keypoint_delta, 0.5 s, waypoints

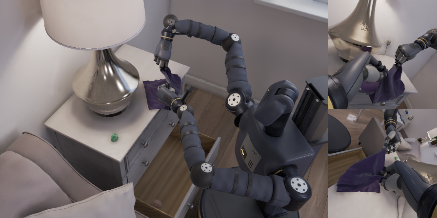R 3 1145 1285, -21 98 3, -11 0 -99, 0, tips 18 51 120, 28 57 126, 5 40 119, -10 42 56, -22 42 51. L 27 1138 1147, 11 41 90, 94 24 -22, 0, tips 14 -40 125, 24 -48 125, 7 -50 126, -10 -43 56, -22 -42 51. Camera 2007, 1 75 66, 100 -1 0

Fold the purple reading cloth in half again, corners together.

R472539494497499498500499498t502520488i492480491m499496497r500500500l500500500 L476526500491530484493525487t505464482i495516492m498518490r500500500l500500500
